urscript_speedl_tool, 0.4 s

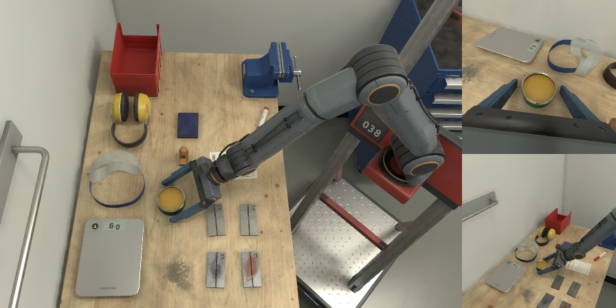R -103 1171 506, -74 64 -20, -26 0 96, 114. Camera 1193, 6 86 50, 100 -7 0

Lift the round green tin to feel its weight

speedl(in_tool([0.001, 0.000, -0.001, 0.00, 0.00, 0.00]), a=5)
rq_move(115)
